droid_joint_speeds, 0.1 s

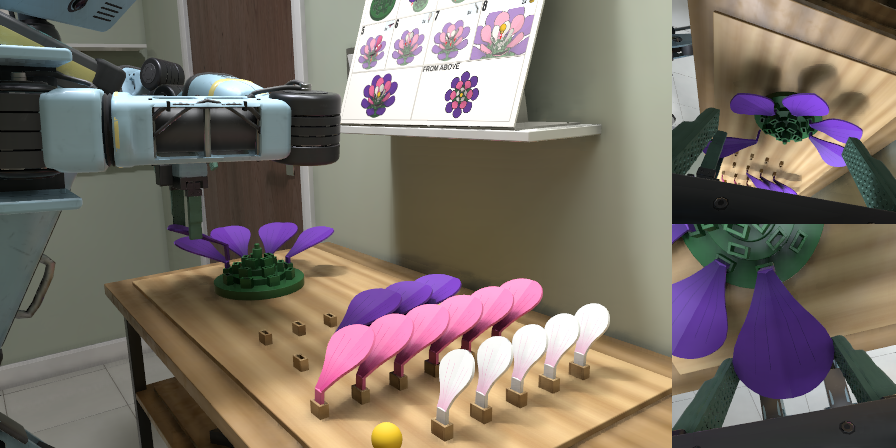R joints 116 16 -84 124 93 -96 -70, 320 -16 141, -4 -1 -100, -3 -100 1, 82. L joints 106 64 -58 127 108 -85 -21, 401 203 225, 2 -44 -90, 100 8 -2, 110. Torso joints 379. Base. Camera 4 -1014 351, 52 83 -21, 84 -53 -4

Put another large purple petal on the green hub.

[-0.10, 0.01, -0.10, 0.02, -0.15, 0.06, -0.04, 0.34, 0.00, 0.00, 0.00, 0.00, 0.00, 0.00, 0.00, 0.00, 0.000, 0.000, 0.000, 0.00]
